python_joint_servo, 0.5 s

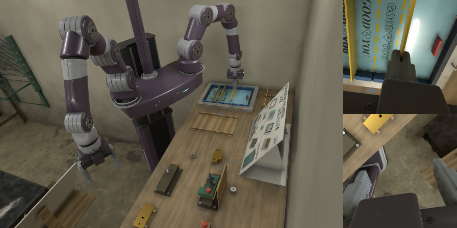R joints 43 23 11 113 0 34 -43, 321 -432 297, 0 0 -100, 0 -100 0, 94. L joints 93 34 53 81 4 11 24, 45 526 88, 1 0 -100, 86 51 1, 2. Torso joints 894. Base. Camera 956 -471 904, -71 39 -59, 57 81 -15
right.servo_j([0.751, 0.398, 0.187, 1.967, -0.001, 0.590, -0.750])
right.gripper.move(0.094)
left.servo_j([1.624, 0.597, 0.932, 1.414, 0.066, 0.198, 0.419])
left.gripper.move(0.002)
torso.move(0.894)
base.move(0.000, 0.000, 0.000)

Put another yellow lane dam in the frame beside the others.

right.servo_j([0.752, 0.399, 0.187, 1.966, -0.001, 0.590, -0.751])
left.servo_j([1.748, 0.654, 0.973, 1.394, 0.047, 0.124, 0.314])
left.gripper.move(0.000)
